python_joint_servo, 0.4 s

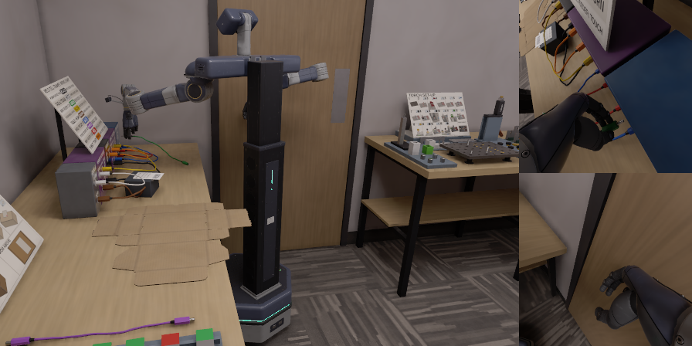R joints 102 97 -106 123 77 -34 36, 380 -329 173, 2 21 -98, 100 -8 0, 29, tips 15 25 124, 24 69 125, 6 69 125, -10 40 66, -21 40 59. L joints 34 77 -77 49 67 -102 167, 597 331 125, 39 -15 -91, 81 -41 42, 9, tips 14 -33 125, 23 -56 125, 6 -58 126, -10 -43 56, -22 -42 50. Torso joints 650. Base. Camera -1352 1158 667, 69 -63 -35, -67 -74 2
right.servo_j([1.787, 1.696, -1.857, 2.152, 1.339, -0.600, 0.621])
right.gripper.move(0.029)
right.move_thumb(0.015, 0.025, 0.124)
right.move_index(0.024, 0.069, 0.125)
right.move_middle(0.006, 0.069, 0.125)
right.move_ring(-0.010, 0.040, 0.066)
right.move_little(-0.021, 0.040, 0.059)
left.servo_j([0.594, 1.347, -1.344, 0.852, 1.166, -1.785, 2.911])
left.gripper.move(0.009)
left.move_thumb(0.014, -0.033, 0.125)
left.move_index(0.023, -0.056, 0.125)
left.move_middle(0.006, -0.058, 0.126)
left.move_ring(-0.010, -0.043, 0.056)
left.move_little(-0.022, -0.042, 0.050)
torso.move(0.650)
base.move(0.000, 0.000, 0.000)

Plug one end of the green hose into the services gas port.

right.servo_j([1.787, 1.697, -1.856, 2.152, 1.342, -0.600, 0.620])
right.move_little(-0.021, 0.040, 0.060)
left.servo_j([0.587, 1.369, -1.363, 0.779, 1.182, -1.755, 2.862])
left.gripper.move(0.000)
left.move_thumb(0.018, -0.054, 0.117)
left.move_index(0.021, -0.045, 0.121)
left.move_middle(0.005, -0.048, 0.121)
left.move_ring(-0.011, -0.042, 0.056)
left.move_little(-0.021, -0.041, 0.051)
